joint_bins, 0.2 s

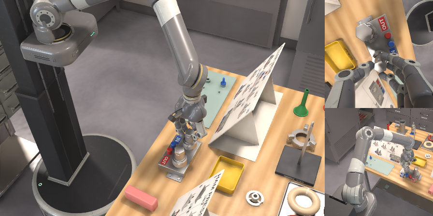R joints -20 64 -50 86 37 66 148, 667 -128 114, -1 0 -100, -85 53 1, 32, tips 0 -25 175, 30 12 174, 0 30 179, -30 12 174. Torso joints 922. Camera 958 -1055 1206, -28 65 -70, 93 36 -4

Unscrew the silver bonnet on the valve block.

135 120 141 129 118 117 79 29 128 128 128 128 128 128 128 128 128 128 128 128 128
